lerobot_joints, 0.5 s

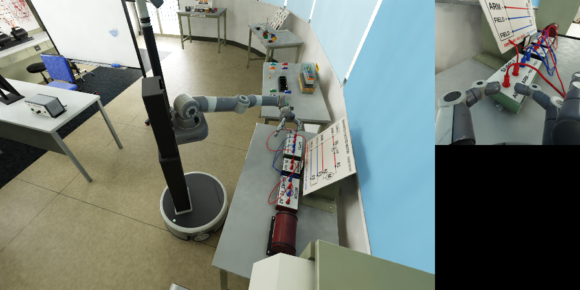R joints -20 105 -77 9 -128 -118 59, 777 -59 87, -3 -94 -33, -100 3 1, 25, tips 0 -25 158, 30 125 157, 0 23 160, -30 125 157. Torso joints 812. Base. Camera -4 -1008 1062, 16 70 -70, 97 -25 -3
{"j1.pos": -20.3, "j2.pos": 105.3, "j3.pos": -77.3, "j4.pos": 9.2, "j5.pos": -127.9, "j6.pos": -117.9, "j7.pos": 59.4, "grip.pos": 16, "thumb_x.pos": 0.0, "thumb_y.pos": -25.3, "thumb_z.pos": 157.5, "index_x.pos": 30.3, "index_y.pos": 125.0, "index_z.pos": 156.7, "middle_x.pos": 0.0, "middle_y.pos": 22.8, "middle_z.pos": 160.0, "ring_x.pos": -30.3, "ring_y.pos": 124.6, "ring_z.pos": 157.1, "t1.pos": 812.4, "forward.pos": 0.0, "left.pos": 0.0, "turn_left.pos": 0.0}

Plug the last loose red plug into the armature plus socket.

{"j1.pos": -21.6, "j2.pos": 104.5, "j3.pos": -77.1, "j4.pos": 11.2, "j5.pos": -127.7, "j6.pos": -117.0, "j7.pos": 58.1, "grip.pos": 11, "thumb_x.pos": 0.0, "thumb_y.pos": -21.8, "thumb_z.pos": 157.0, "index_x.pos": 30.3, "index_y.pos": 121.3, "index_z.pos": 159.3, "middle_x.pos": 0.0, "middle_y.pos": 16.2, "middle_z.pos": 158.2, "ring_x.pos": -30.3, "ring_y.pos": 123.1, "ring_z.pos": 158.1, "t1.pos": 812.4, "forward.pos": 0.0, "left.pos": 0.0, "turn_left.pos": 0.0}
